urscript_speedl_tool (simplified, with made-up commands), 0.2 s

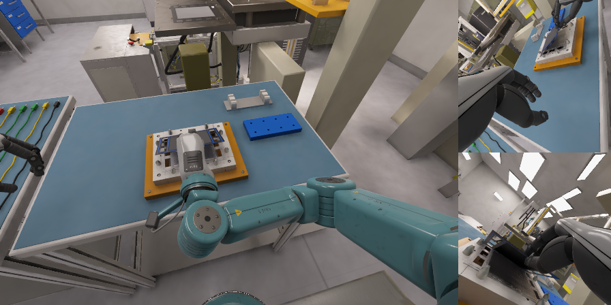R -94 341 307, -15 64 75, -7 -76 64, 0, tips 15 39 124, 25 49 125, 6 51 125. L -397 308 196, 2 100 3, -52 4 -85, 29, tips 15 -25 124, 23 -69 125, 6 -69 126. Base. Head -14 50. Camera 445, 0 76 64, 100 0 0

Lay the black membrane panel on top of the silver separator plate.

right: speedl(in_tool([-0.005, -0.058, 0.017, 0.00, 0.00, 0.00]), a=5)
right: rq_move(255)
right: set_thumb([0.000, 0.000, 0.000])
right: set_index([0.000, 0.000, 0.000])
right: set_middle([0.000, 0.000, 0.000])
left: speedl(in_tool([0.000, 0.000, 0.000, 0.00, 0.00, 0.00]), a=5)
left: rq_move(177)
left: set_thumb([0.000, 0.000, 0.000])
left: set_index([0.000, 0.000, 0.000])
left: set_middle([0.000, 0.000, 0.000])
set_base([0.000, 0.000, 0.00])
set_head([0.00, 0.00])
